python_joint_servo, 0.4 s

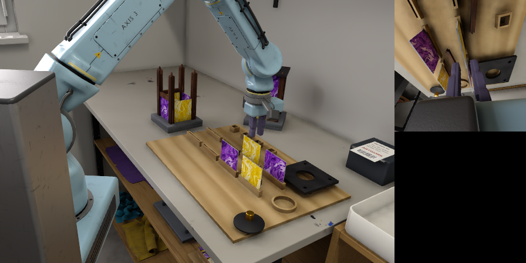R joints 55 40 -1 99 -11 47 -99, 358 -441 118, 0 0 -100, 49 -87 0, 16. Torso joints 593. Base. Camera -494 -298 504, 91 1 -42, 3 -100 3
arm.servo_j([0.963, 0.699, -0.017, 1.730, -0.200, 0.825, -1.721])
arm.gripper.move(0.016)
torso.move(0.593)
base.move(0.000, 0.000, 0.000)

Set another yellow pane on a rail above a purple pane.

arm.servo_j([0.974, 0.715, -0.010, 1.732, -0.198, 0.804, -1.735])
